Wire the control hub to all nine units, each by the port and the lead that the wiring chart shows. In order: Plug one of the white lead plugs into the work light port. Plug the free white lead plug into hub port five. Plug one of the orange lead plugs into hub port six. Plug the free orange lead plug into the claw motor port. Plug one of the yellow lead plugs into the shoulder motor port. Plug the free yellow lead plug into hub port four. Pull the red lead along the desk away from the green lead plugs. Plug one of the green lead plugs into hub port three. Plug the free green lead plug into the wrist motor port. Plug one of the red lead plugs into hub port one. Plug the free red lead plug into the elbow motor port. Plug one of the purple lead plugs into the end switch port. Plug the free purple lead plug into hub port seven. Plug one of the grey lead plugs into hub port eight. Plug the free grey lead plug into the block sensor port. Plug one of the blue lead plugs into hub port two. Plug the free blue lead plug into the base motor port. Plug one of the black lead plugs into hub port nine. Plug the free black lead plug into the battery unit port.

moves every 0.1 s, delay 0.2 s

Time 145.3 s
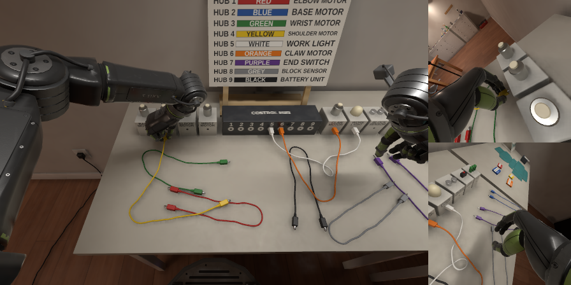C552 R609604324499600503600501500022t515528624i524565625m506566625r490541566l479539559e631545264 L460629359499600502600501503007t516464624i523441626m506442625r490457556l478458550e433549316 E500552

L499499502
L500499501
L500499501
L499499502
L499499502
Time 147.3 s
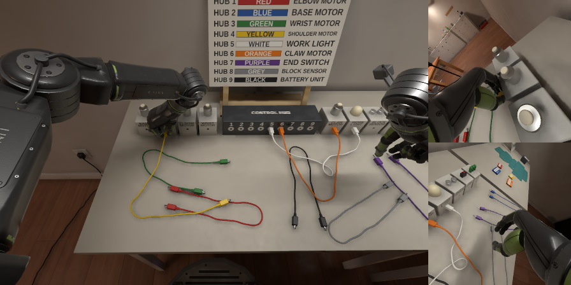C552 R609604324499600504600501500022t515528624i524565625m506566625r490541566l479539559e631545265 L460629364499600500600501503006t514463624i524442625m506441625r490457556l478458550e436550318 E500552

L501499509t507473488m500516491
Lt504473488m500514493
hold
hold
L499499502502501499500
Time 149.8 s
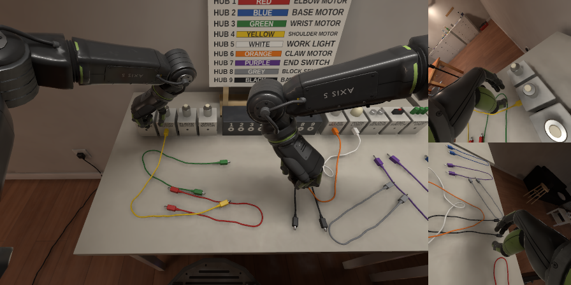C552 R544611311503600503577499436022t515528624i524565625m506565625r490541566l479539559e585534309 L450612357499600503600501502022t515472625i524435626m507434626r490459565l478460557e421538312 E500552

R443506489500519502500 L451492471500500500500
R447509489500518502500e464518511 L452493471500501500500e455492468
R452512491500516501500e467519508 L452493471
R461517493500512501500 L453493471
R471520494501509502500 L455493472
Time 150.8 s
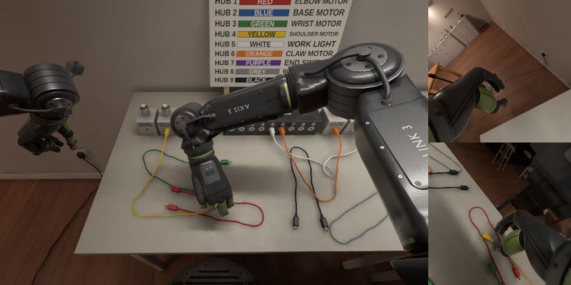C552 R505627303504600501540500408022t515528624i524565625m506565625r490541566l479539559e557550318 L401605328500600503600500500022t515472625i524435626m507434626r490459566l479460559e378536274 E500552

R501501499 L484497489
L492498494
hold
hold
L501498499
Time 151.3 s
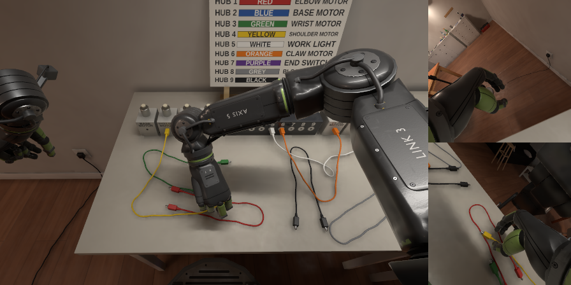C552 R505628304503600501540500408022t515528624i524565625m506565625r490541566l479539559e557551318 L395604325500600503600500499022t515472625i524435626m507434626r490459566l479460559e374540265 E500552

hold
R502499499
hold
hold
hold
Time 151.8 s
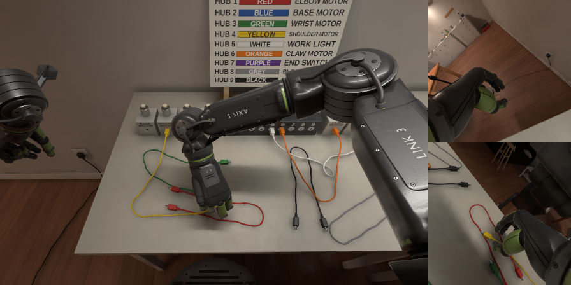C552 R505628304503600501540500408022t515528624i524565625m506565625r490541566l479539559e557551318 L395604324500600503600500500022t515472625i524435626m507434626r490459566l479460559e374540265 E500552

R504504501
R507508502 L501499499
R507511501
R506512500
R504510500
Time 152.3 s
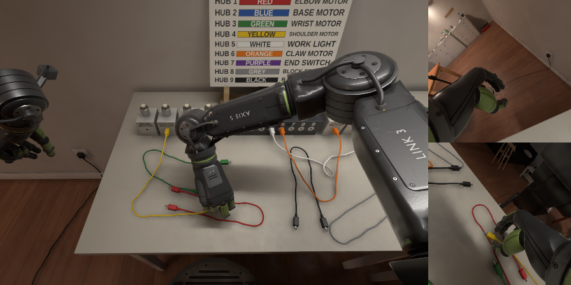C552 R507632304503600501540500408022t515528624i524565625m506565625r490541566l479539559e558552318 L395604324500600503600500500022t515472625i524435626m507434626r490459566l479460559e374540265 E500552

R501507500
R500503499
hold
hold
R500499500t500504500i500496500m500496500
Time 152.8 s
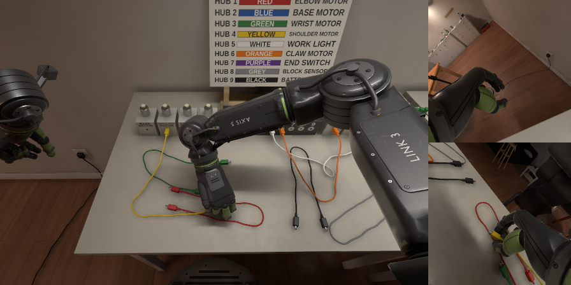C552 R508635305503600501540500408022t515528624i524565625m506565625r490541566l479539559e558555318 L395604324500600503600500500022t515472625i524435626m507434626r490459566l479460559e374540265 E500552

R500499501
Rt500504500i500496500m500496500
Rt500504500i500495500m500496500
R500499499t500504500m500496500
Rt500504500i500495500m500496500
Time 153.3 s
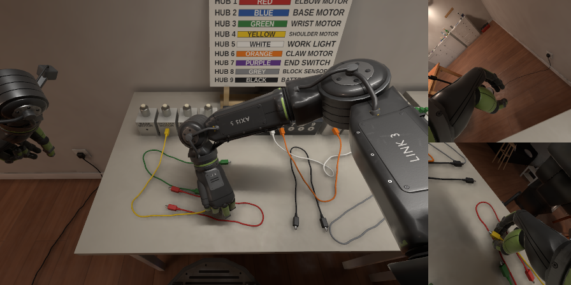C552 R508635305503600501540500408011t515533624i524560625m506560625r490541566l479539559e558555318 L395604324500600503600500500022t515472625i524435626m507434626r490459566l479460559e374540265 E500552

Rt500499500i499500500m500495500
Rt501506498i499497499m500498499
Rt502519494i498490497m499492496r500500498l500500498
Rt503528489i498486495m499488494r500500497
Rt503528488i497485494m499487494l501500497
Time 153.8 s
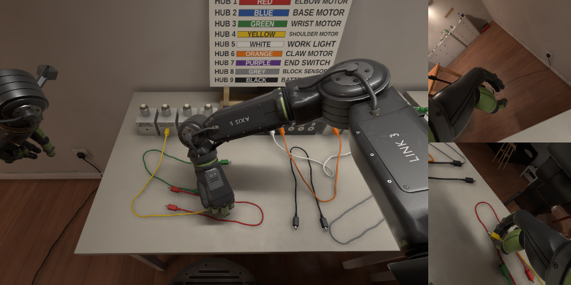C552 R507635305503600501540500408007t515535624i524558626m506557625r490541565l479539559e558555318 L395604324500600503600500500022t515472625i524435626m507434626r490459566l479460559e374540265 E500552

R501498499r500500497
R501493499t504527488i497485494r500500497l501501498
R502485500501499500500l500500498
R503476502501495500500t504528488r500500497l500500498
R506470504500490499500
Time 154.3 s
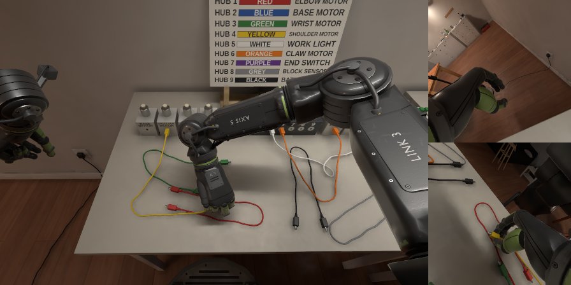C552 R508632305503600502541501409006t515536624i524558626m506557625r491540561l479540555e558553318 L395604324500600503600500500022t515472625i524435626m507434626r490459566l479460559e374540265 E500552

R511469508500483499500i497484494m499487493r499501497l500501498
R517471513501478499500
R522477518502475498500
R524484520502473498500r500501499l500501499
R526491521502472498500
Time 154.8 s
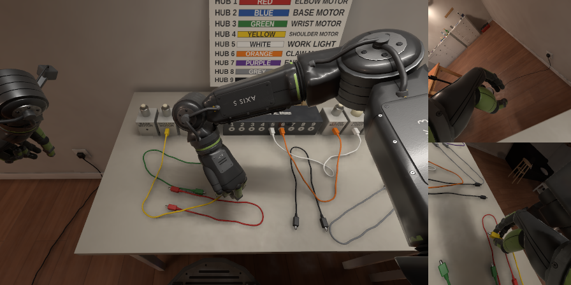C552 R515617312504600505569501427005t515537624i525557626m506557625r490541557l479541552e560542317 L395604324500600503600500500022t515472625i524435626m507434626r490459566l479460559e374540265 E500552

R527495522502472498500
R527497522502472498500r500501499l500501499e511489497
R526499522503473499500e515488496
R526501521503475500500
R526503520502476499500
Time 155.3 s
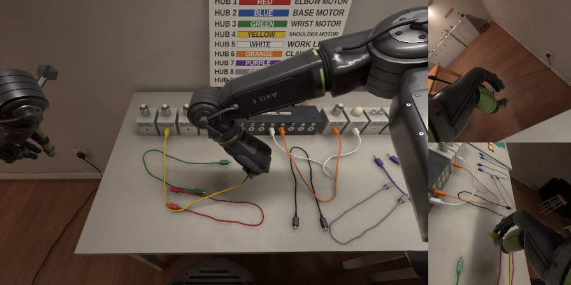C552 R530615326502599511597501477005t515537624i525557626m506557625r490542556l478542551e567536315 L395604325500600503600500500022t515472625i524435626m507434626r490459566l479460559e374540265 E500552

R524504520502479499500
R522506518502483500500
R519510514502487500500
R514512511501491500500
R508512506501495500500
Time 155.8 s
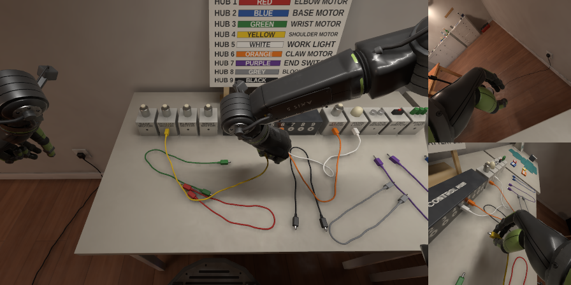C552 R541620336498599514599501511005t515537624i525557626m506557625r490543556l478542551e578534312 L395604325500600503600500500022t515472625i524435626m507434626r490459566l479460559e374540265 E500552

R504510502
hold
hold
hold
R501502505499502500500
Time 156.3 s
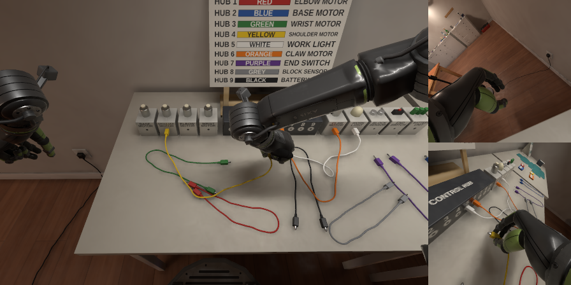C552 R542623337498599514599500513005t515537624i525557626m506557625r490543556l478542551e580537313 L395604324500600503600500500022t515472625i524435626m507434626r490459566l479460559e374540265 E500552

R501504512498504500500
R501506519497507500500
R501506523496510500500
R501506523495511500500
R501506522496510500500
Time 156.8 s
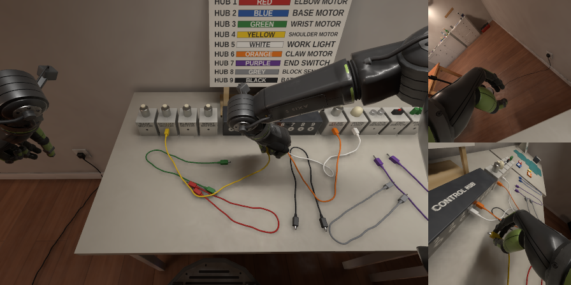C552 R542626345499600510600500503005t515537624i525557626m506557625r490543556l478542551e577541314 L395604325500600503600500500022t515472625i524435626m507434626r490459566l479460559e374540265 E500552

R501505519497507500500
R501503516498505500500
R501502512499503500500
R501501507
R501500503
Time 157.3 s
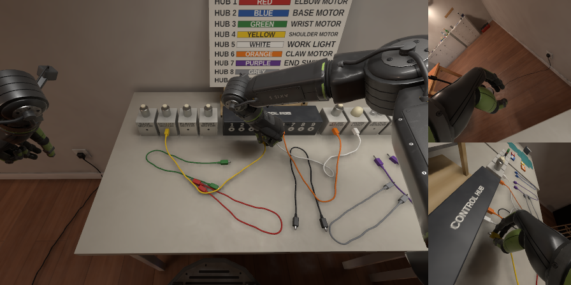C552 R543629355500600503599500489005t515537624i525557626m506557625r490543556l478542551e571546316 L395604324500600503600500500022t515472625i524435626m507434626r490459566l479460559e374540265 E500552

hold
hold
hold
R501499503
R501498507
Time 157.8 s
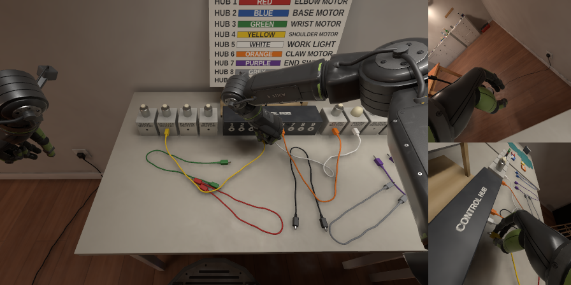C552 R542629356500600504599500490005t515537624i525557626m506557625r490543556l478542551e570546316 L395604324500600503600500500022t515472625i524435626m507434626r490459566l479460559e374540265 E500552

R501499508500500501500
R501499507
R501499505
R501499503
R501499501
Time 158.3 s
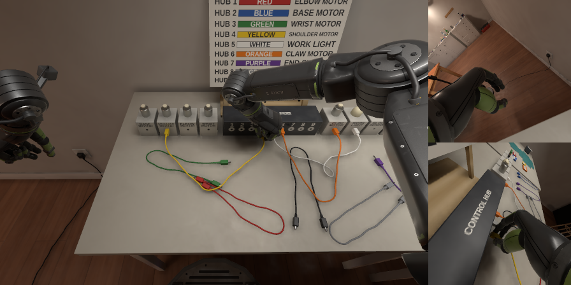C552 R542629360500600503599501490005t515537624i525557626m506557625r490543556l478542551e569547316 L395604324500600503600500500022t515472625i524435626m507434626r490459566l479460559e374540265 E500552

R501499501
R500499502
hold
R501498502
hold
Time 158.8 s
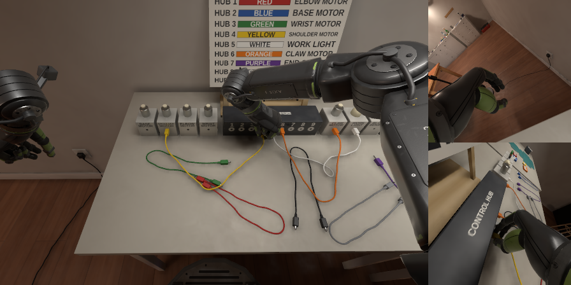C552 R542629361500600503599501490005t515537624i525557626m506557625r490543556l478542551e568548317 L395604324500600503600500500022t515472625i524435626m507434626r490459566l479460559e374540265 E500552

R501499501
hold
hold
R500499502500504500500
R499499504500506500500
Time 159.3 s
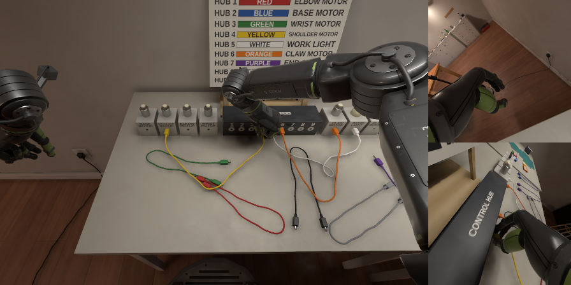C552 R542629361500600503599501489005t514536624i525557626m506557625r490543556l478542551e568548317 L395604325500600503600500500022t515472625i524435626m507434626r490459566l479460559e374540265 E500552

R499498505500505500500
R499498505500504500500
R500499506
R500499507
R500498507
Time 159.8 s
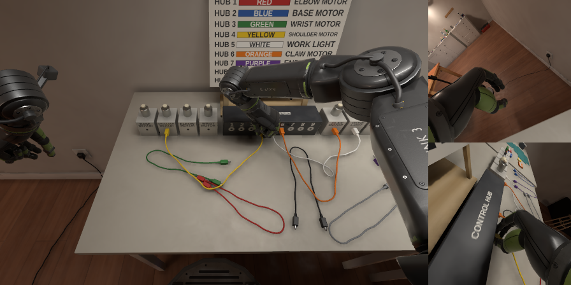C552 R542629363501600501598500481005t514537624i524557626m505557625r490543556l478542551e564550318 L395604325500600503600500500022t515472625i524435626m507434626r490459566l479460559e374540266 E500552

R500498508
R500498509
R500499508
hold
hold
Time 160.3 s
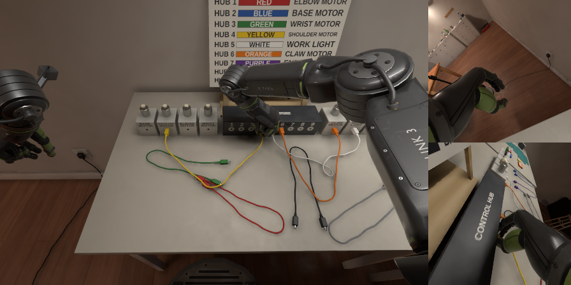C552 R542629364501600501598499481005t512538624i524558626m505558625r490543556l478542551e563551318 L395604325500600503600500500022t515472625i524435626m507434626r490459566l479460559e374540266 E500552

hold
hold
R500498502503497501500
R501498498503495501500
R502498497502495501500
R502498496501495501500
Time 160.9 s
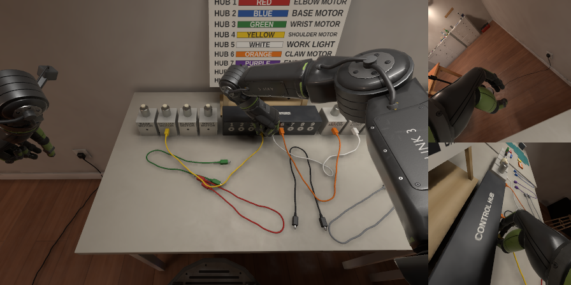C552 R542629364500600503599500484005t513538624i525558626m505558625r490543556l478542551e565550318 L394604325500600503600500500022t515472625i524435626m507434626r490459566l479460559e374540266 E500552

hold
R501499497500499500500
hold
hold
R501499499
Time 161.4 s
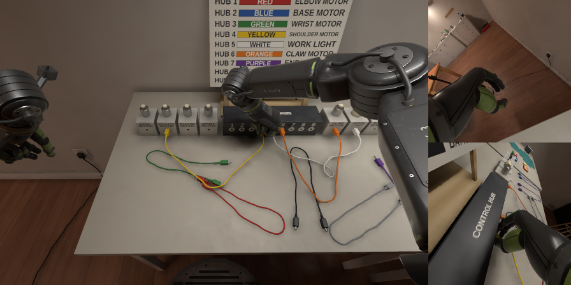C552 R542629363500600504599501489005t515537624i525558626m506557625r490543556l478542551e567548317 L395604324500600503600500500022t515472625i524435626m507434626r490459566l479460559e374540264 E500552

Rt502519492i497489495m500491495r500500502l500499501
R501499499t501504498i499500499m500501499r500499503l501498505
Rt500493500i500508500m500508500r500498508
R501498499t500491500i500507499m500508500r500499505
R501496499t500491501i499506500m501507501l500500502
R501491499t500496501i499502500m500502501r500500502l500500502
R502485499 L503499499
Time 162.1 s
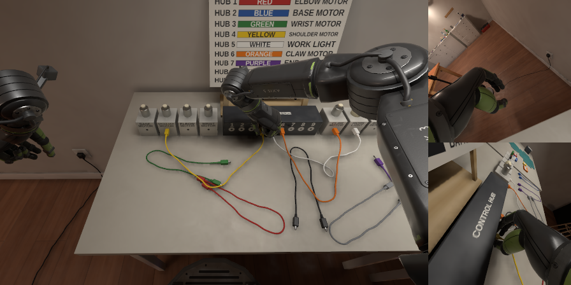C552 R542629363500600504599501489019t515530624i524564625m506564625r490541563l479540556e567548317 L395604324500600503600500500022t515472625i524435626m507434626r490459566l479460559e374540265 E500552

R502479499t500501500r500500502l500500502 L509499497
R505475497500499500500r500500502 L517500496500499500500
R514472491 L527501494500497500500e511489520
R525471486500499500500l500499501e526475490 L536502493500495500500
R537476479500498500500 L545502491500493500500
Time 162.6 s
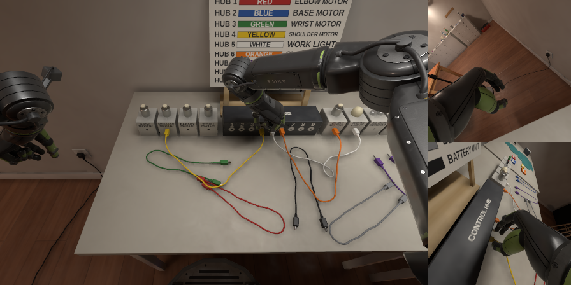C552 R544619362500600504599501490022t515528625i524566626m506565626r490541566l478540559e572541315 L400605323500600503600500501022t515472625i524435626m507434626r490459566l479460559e376538270 E500552

R545482474l501499501 L551503490500492500500
R548488472499498500500 L555504489500490500500
R549492471499497500500 L557505489500488500500e539493545
R550494471 L557505489500488500500e545495543
R550494471500498500500 L557504489500487499500e548500539
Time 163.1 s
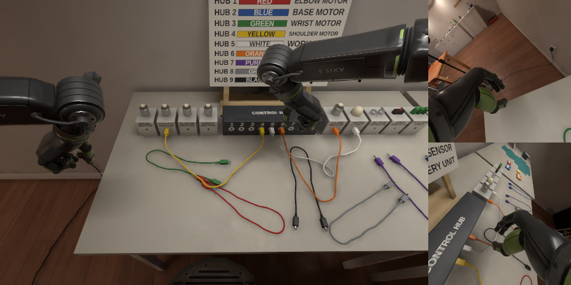C552 R565608349500600504600501494022t515528625i524566626m506565626r490541566l479539560e596530303 L426607319499600504599501516022t515472625i524435626m507434626r490459566l479460559e393532292 E500552

R549494471500498499500 L558504489500486499500e550498534
R547493472500498499500 L558504489500486499500e555493529
R543494474499498500500 L557505489500486499500e556498524
R538495476499498500500e532516461 L557505490500486499500e551504519
R532496479e526519465 L557505490500486499500
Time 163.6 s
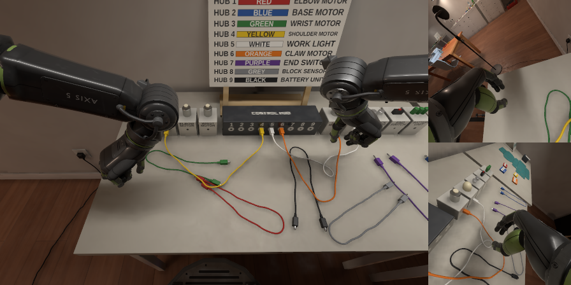C552 R594605333499600504600501498022t515528625i524566626m506565626r490541566l479539560e619531281 L460610313497600504590501543022t515472625i524435626m507434626r490459566l479460559e421531310 E500552

R526496483e519515471 L556505490500486499500
R520496487500500499500e514513476 L556505490500487499500
R515496490e510515482 L555506490500488498500
R508497494 L552510491500489498500e539530505
L547514492500490499500e532543504
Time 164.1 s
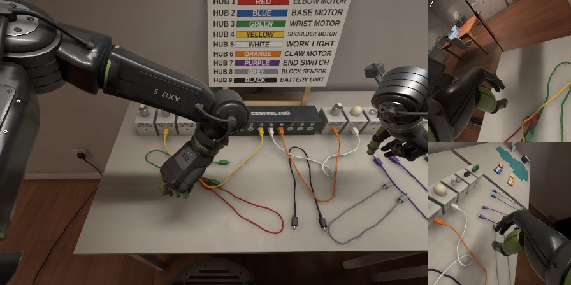C552 R607604325499600504600501500022t515528625i524566626m506565626r490541566l479539560e629540265 L488613308496600503578501562022t515472625i524435626m507434626r490459566l479460559e448536316 E500552

Re500500500 L537520494500492499500e526547501
L527523495501494499500e520544498
L517524497501496499500e512537497
L508523498501497499500e506531496
L503518498e502523497
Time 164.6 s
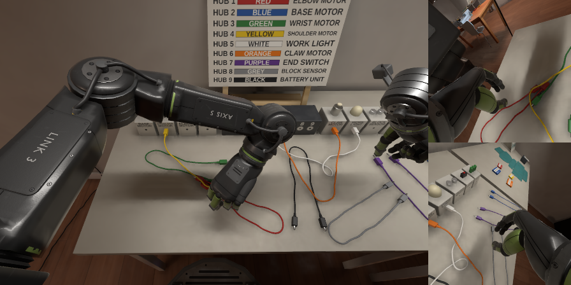C552 R608604324499600504600501500022t515528625i524566626m506565626r490541566l479539560e629540265 L509623304496600502568501573022t515472625i524435626m507434626r490459566l479460559e461559316 E500552

L500511499e502514498
L499506500e500509499
hold
hold
L499499499
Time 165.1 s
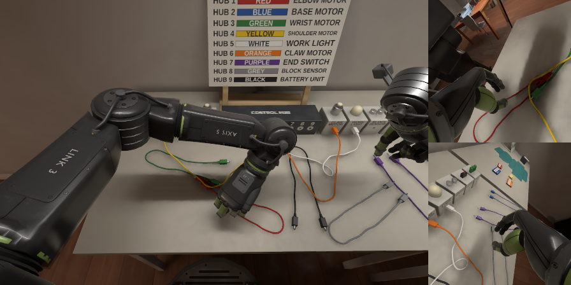C552 R608603324499600504600501500022t515528625i524566626m506565626r490541566l479539560e629540265 L511630304496600503566500575022t515472625i524435626m507434626r490459566l479460559e461566315 E500552

hold
hold
hold
R498499499
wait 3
L499505499e500509498
L499510499e499518496
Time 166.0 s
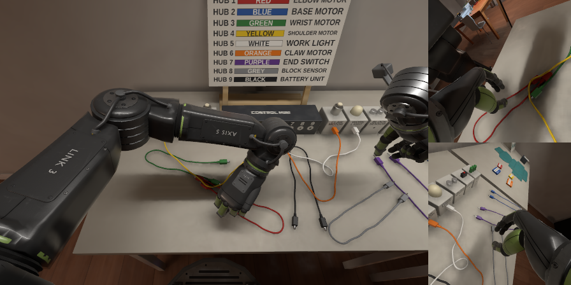C552 R608603324499600504600501500022t515528625i524566626m506565626r490541566l479539560e629540265 L511630304496600503566500575022t515472625i524435626m507434626r490459566l479460559e461566315 E500552

L499507499e499513497
L499502499
hold
hold
L499504499500500499500t500494500i500506500m499506500
L499508499
